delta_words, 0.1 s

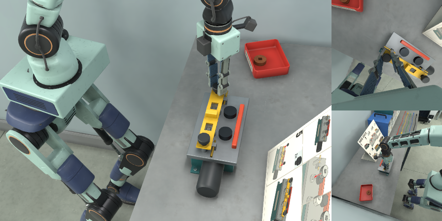R 66 730 739, 0 100 0, 51 0 -86, 28. Camera 862, -7 74 67, 100 10 0

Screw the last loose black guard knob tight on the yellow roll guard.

R down 1 cw 27 close 28
